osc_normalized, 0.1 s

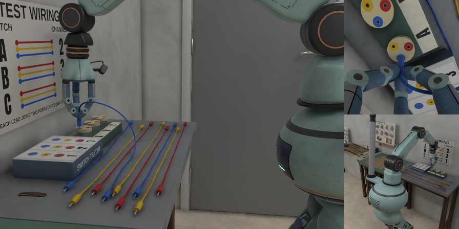R 609 -23 102, 5 0 -100, -50 87 -3, 0, tips 0 -12 146, 5 5 147, -4 1 145. Base. Camera 224 885 308, 13 -97 -22, -99 -14 0

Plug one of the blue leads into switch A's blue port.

[0.006, 0.004, -0.025, 0.000, 0.000, 0.000, 0.95, 0.000, 0.000, 0.000, 0.000, 0.000, 0.000, 0.000, 0.000, 0.000, 0.000, 0.000, 0.000]
